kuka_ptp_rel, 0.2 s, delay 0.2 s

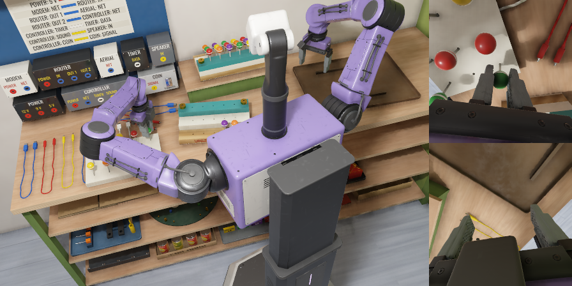R joints 170 34 -13 106 -15 -70 81, 441 -439 171, 0 0 -100, -90 -44 0, 94. L joints 111 43 58 89 80 88 57, 556 242 74, 0 0 -100, 68 -73 0, 24. Torso joints 706. Base. Camera -591 426 1159, 64 -25 -73, -46 -89 -9

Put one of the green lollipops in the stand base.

R: PTP_REL {A1 -0.11, A2 -0.03, A3 0.09, A4 -0.07, A5 0.04, A6 -0.03, A7 0.04}
R: GRIP(94.0)
L: PTP_REL {A1 1.54, A2 -0.09, A3 0.13, A4 -0.29, A5 0.37, A6 1.81, A7 -1.13}
L: GRIP(18.5)
